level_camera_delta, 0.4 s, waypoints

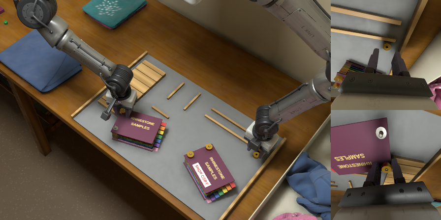R -147 1288 922, 0 100 0, -96 0 28, 30. L 312 1304 774, -1 100 0, 76 1 -65, 34. Base. Camera 2185, 0 81 58, 100 0 0

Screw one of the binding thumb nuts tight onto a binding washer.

R500500500500499500470 L500500500 B500500500
